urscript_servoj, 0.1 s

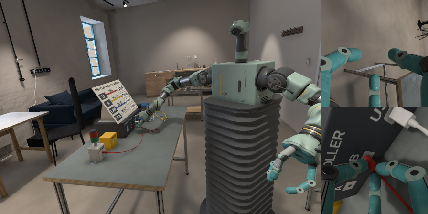R joints -11 80 -17 111 34 -73 -63, 422 -617 53, 54 -55 -64, -45 46 -77, 11, tips 0 -19 147, 9 6 142, -9 6 142. L joints -11 62 22 128 79 -75 -142, 465 423 188, 78 -14 -62, 61 -10 79, 46, tips 0 31 147, 26 -15 146, -27 -15 146. Torso joints 421. Base. Camera 949 618 546, -51 -82 -27, -83 55 -9
servoj([-0.1989, 1.3921, -0.2940, 1.9390, 0.5939, -1.2703, -1.1044]) # right
rq_move(235) # right
set_thumb([0.000, -0.019, 0.147]) # right
set_index([0.009, 0.006, 0.142]) # right
set_middle([-0.009, 0.006, 0.142]) # right
servoj([-0.1853, 1.0796, 0.3774, 2.2393, 1.3825, -1.3108, -2.4767]) # left
rq_move(173) # left
set_thumb([0.000, 0.031, 0.147]) # left
set_index([0.026, -0.015, 0.146]) # left
set_middle([-0.027, -0.015, 0.146]) # left
set_torso([0.421])
set_base([0.000, 0.000, 0.0000])

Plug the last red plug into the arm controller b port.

servoj([-0.1768, 1.3773, -0.2964, 1.9074, 0.5842, -1.2575, -1.1334]) # right
rq_move(255) # right
set_thumb([0.000, -0.020, 0.147]) # right
set_index([-0.001, 0.001, 0.137]) # right
set_middle([0.002, 0.001, 0.136]) # right
servoj([-0.1790, 1.0823, 0.3687, 2.2414, 1.3788, -1.3128, -2.4694]) # left
set_base([0.000, 0.000, 0.0001])
